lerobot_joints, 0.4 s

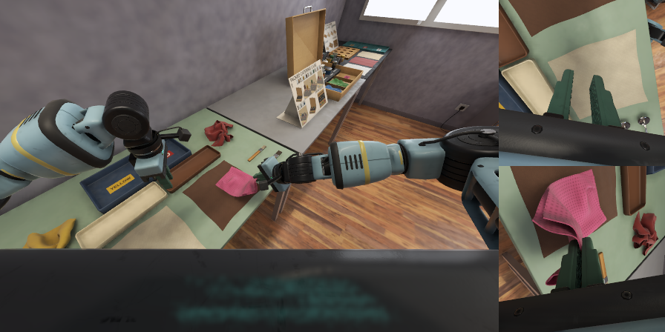R joints 94 33 -114 107 40 -31 -37, 475 -30 938, 43 54 -72, 45 57 69, 3. L joints 80 51 -67 121 85 -104 -7, 373 232 1055, 0 1 -100, -96 -27 0, 21. Torso joints 514. Base. Head 0 49. Camera 94 0 1437, 66 0 -75, 0 -100 0
{"right_j1.pos": 93.6, "right_j2.pos": 32.6, "right_j3.pos": -114.2, "right_j4.pos": 107.5, "right_j5.pos": 39.9, "right_j6.pos": -31.1, "right_j7.pos": -36.6, "right_grip.pos": 2, "left_j1.pos": 80.2, "left_j2.pos": 51.3, "left_j3.pos": -67.1, "left_j4.pos": 121.3, "left_j5.pos": 84.5, "left_j6.pos": -103.6, "left_j7.pos": -7.5, "left_grip.pos": 19, "t1.pos": 514.5, "forward.pos": 0.0, "left.pos": 0.0, "turn_left.pos": 0.0, "pan.pos": 0.1, "tilt.pos": 48.7}

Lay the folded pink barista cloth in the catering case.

{"right_j1.pos": 110.6, "right_j2.pos": 21.8, "right_j3.pos": -120.5, "right_j4.pos": 101.0, "right_j5.pos": 78.2, "right_j6.pos": -36.4, "right_j7.pos": -54.0, "right_grip.pos": 0, "left_j1.pos": 80.2, "left_j2.pos": 51.3, "left_j3.pos": -67.1, "left_j4.pos": 121.3, "left_j5.pos": 84.5, "left_j6.pos": -103.6, "left_j7.pos": -7.4, "left_grip.pos": 19, "t1.pos": 514.5, "forward.pos": 0.2, "left.pos": 0.0, "turn_left.pos": 0.0, "pan.pos": 0.1, "tilt.pos": 48.7}
